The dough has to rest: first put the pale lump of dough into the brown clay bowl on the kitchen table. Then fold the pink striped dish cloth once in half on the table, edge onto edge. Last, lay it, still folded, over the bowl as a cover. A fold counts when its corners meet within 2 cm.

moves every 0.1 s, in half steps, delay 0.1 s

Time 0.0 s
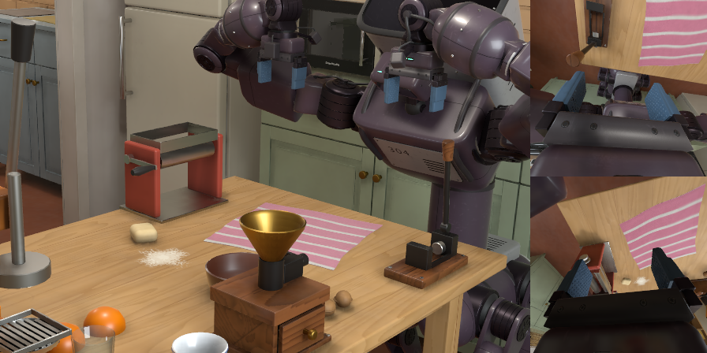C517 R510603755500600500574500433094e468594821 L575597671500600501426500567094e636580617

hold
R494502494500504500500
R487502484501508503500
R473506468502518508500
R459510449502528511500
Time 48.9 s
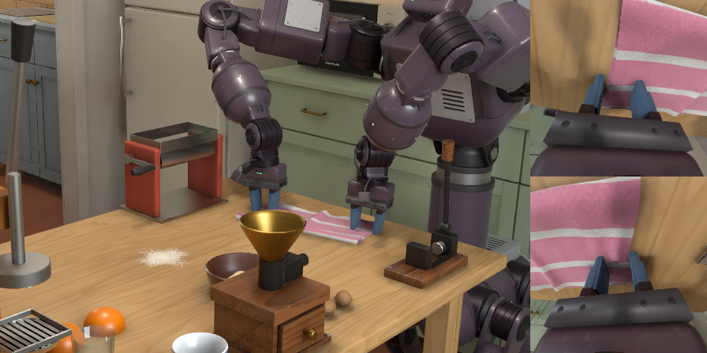C517 R501675734503600498411504545028e470573793 L561676706496600502411495544043e587562656

R511506498499498497490 L491504503499500502490
R511506498501500498493 L488504504499500502490
R509506497 L488504504499500502490
R509506497501500498494 L491506503499500502490
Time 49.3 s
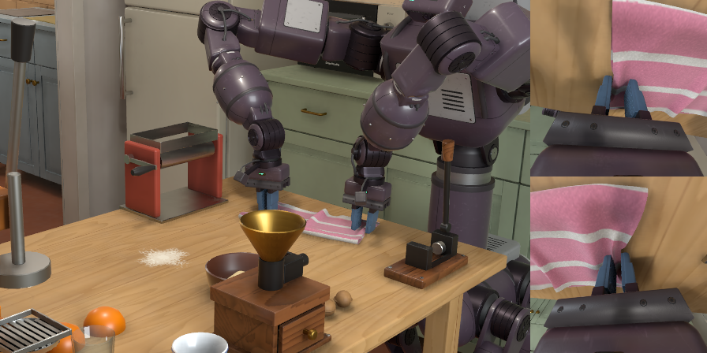C517 R503675733504600497411505544011e470574792 L559676707496600502411495545023e586563657

R507506497500500500494 L494506501500498500493
L497506501500498500493
R503508499
hold
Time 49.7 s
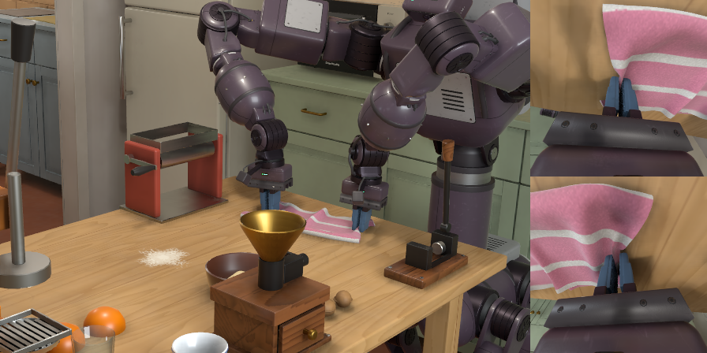C517 R504675732503600497411504545008e470574791 L558676707496600502410495544005e585563657

hold
hold
L498508499
hold
L498506499
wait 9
L500508500
hold
hold
L500506500
hold
hold
hold
L498508499
hold
L500506500
hold
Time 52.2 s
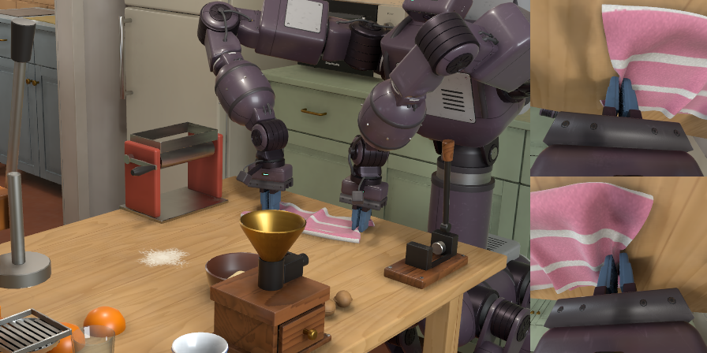C517 R504675732503600497411504545008e470574791 L558676707495600502410495544005e585563657

hold
L500508500
hold
hold
L500506500
hold
hold
L500508500
hold
hold
L500506500
hold
hold
L500508500
hold
hold
L500506500
R502510501
hold
R502508501 L500508500
hold
hold
L498508499
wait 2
R502500501501498498500 L500498500
R500490500 L498488499
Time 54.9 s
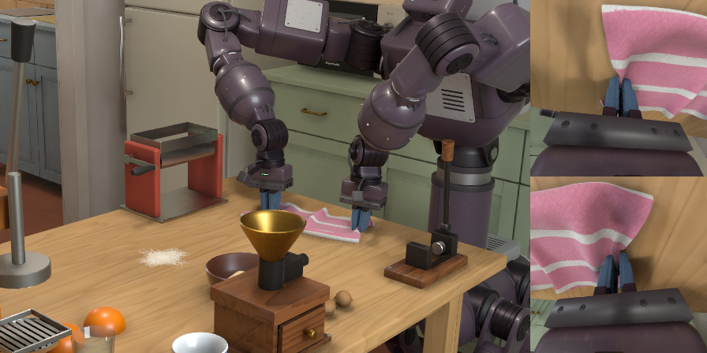C517 R504675732503600497411504545008e470574791 L558676707496600502410495544005e585563657

R498470496499496502500 L498470496497496501500
R495452489498494503500 L496452492496494499500
R487440477499492504500 L491438482496494499500e521444504
R477436463499492504500 L485434471496492499500e529440500
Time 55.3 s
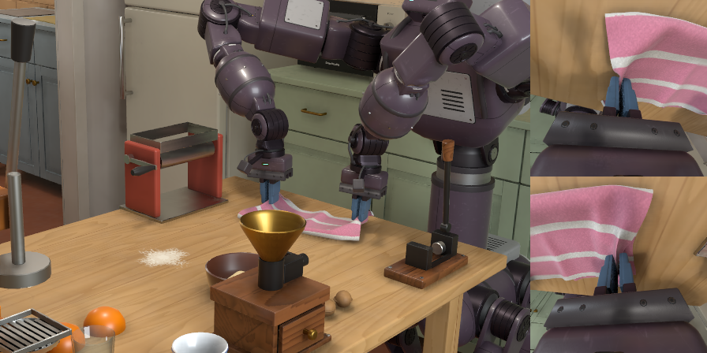C517 R504667731502600496409504541008e470571793 L557668706495600500409496542005e587558657

R467434445499492504500 L477432458496492499500e535444494
R461434436498492506500 L474432449496492499500e541452489
R458436426497492505500 L468434443496492499500
R455444422497492505500e510478463 L465440441496492499500
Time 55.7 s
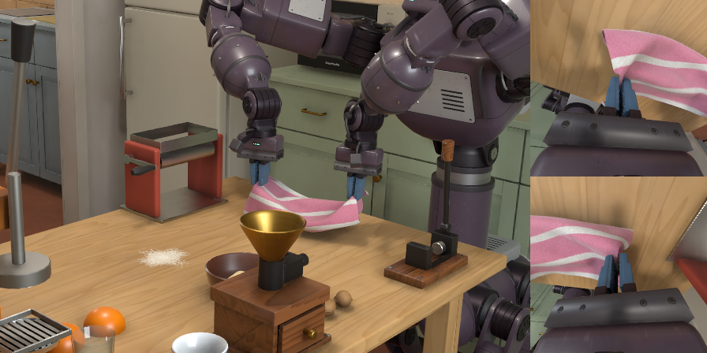C517 R496653718498600495407500536008e472564791 L552653696495600496407497536005e595545656

R453456416495492504500e509486453 L461454436494490501500
R450468409495490504500e508498448 L458466429492490502500
R448480405494490506500e509508443 L458478426492490502500
R447486403492490504500e511514440 L453482426493490503500
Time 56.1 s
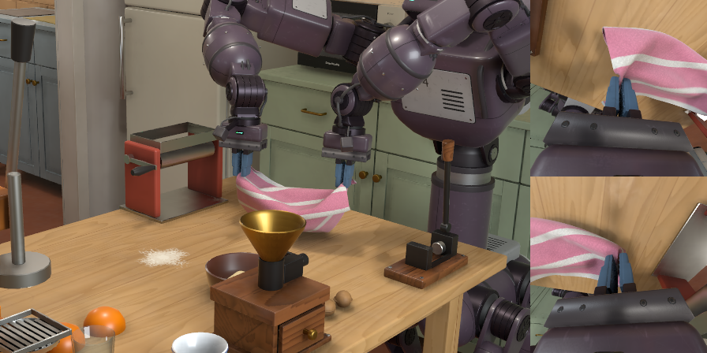C517 R486643700496600492404499529008e474561782 L543643682495599491405498530005e601541653

R449488404491490503500e513518437 L453486426492488504500
R449490404491490503500 L455488427492490504500
R452494413492490504500 L460490433493490503500
R460494426493492503500 L465492444493492503500
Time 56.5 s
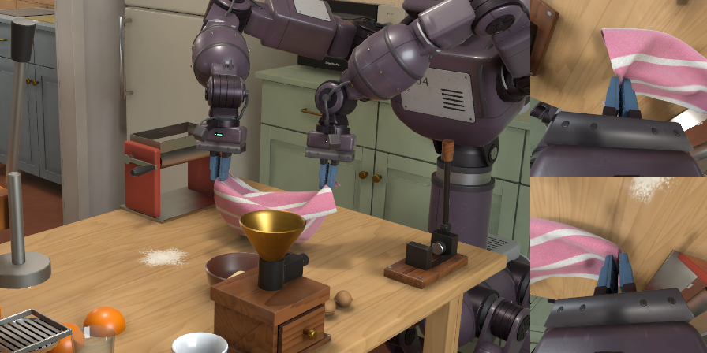C517 R474640679494599486403498522008e477564769 L533640666493599485403497523005e602543652

R472494448495494504500 L474494459493494503500
R480498468496496502500 L482494476
R491500484 L492498490499498502500
L498502496
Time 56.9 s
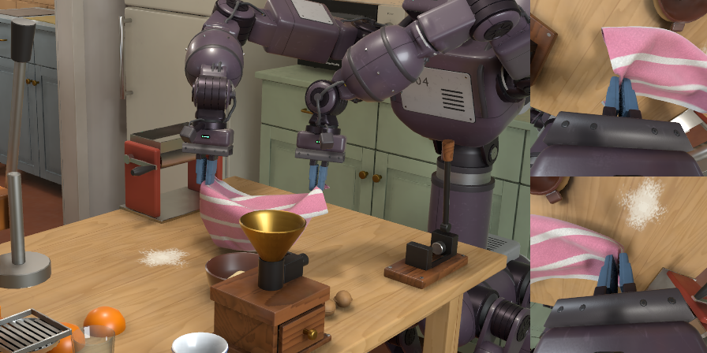C517 R468639669494598483402497518008e479568760 L528639659493598482402496519005e601545651

R500504500
L500500500
R500502500
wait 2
R506504502 L508504498501500496500e499498502
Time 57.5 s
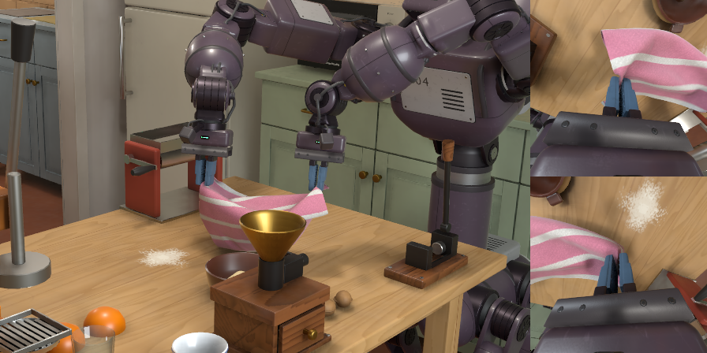C517 R469639669493598482402497518008e479569759 L528639658492598482402496519005e601546651

R517508504504502498500 L517510497503502492500e501500498
R530514505507504497500 L528518497505502489500
R542518506508506496500 L540524493507504483500
R548526508509508494500 L546532492506504480500
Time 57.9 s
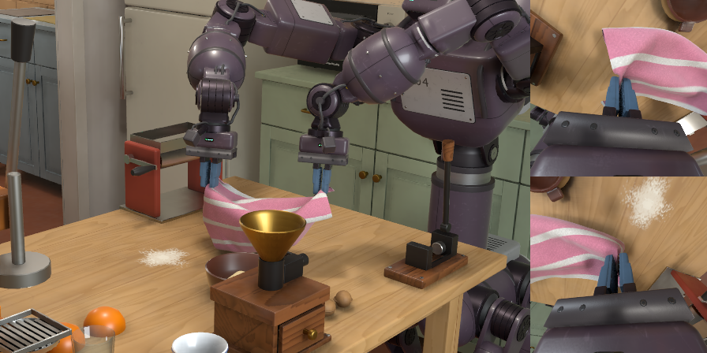C517 R472641670494599485402497520008e479569759 L531641658497599484402500520005e602546650

R548536510511508495500 L546540492506504480500
R545546508511506495500e510510478 L540548493507504483500
R538550504509506497500 L536552493505504484500
R532550502507504497500 L532552492505504489500
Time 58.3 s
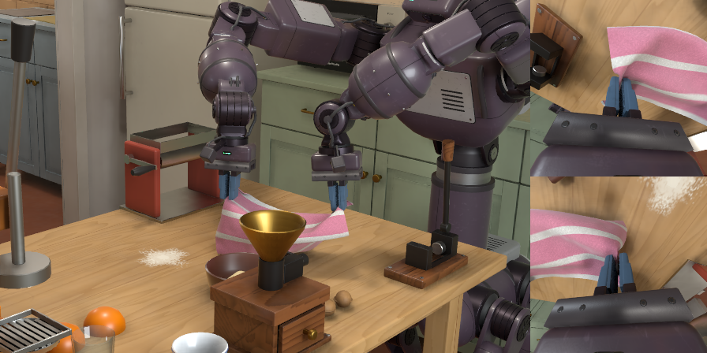C517 R482648671497600492403500525008e481571755 L541649656510599488404513523004e603551647

R528550504506504499500 L526550493504504491500e494528494
R524550504506504499500 L522550493504504491500e491528496
R523546501504502498500 L518548498503502492500
R518548502504502498500 L517548497502502494500
